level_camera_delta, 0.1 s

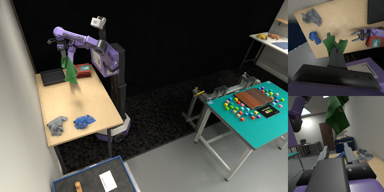R -629 1169 1618, 44 -30 -85, -89 0 -46, 50. L -613 868 1463, 0 100 0, -8 0 100, 2. Base. Camera 2219, 5 65 76, 100 -8 0

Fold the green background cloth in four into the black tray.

R508499497486501493500 L489486508500480500498
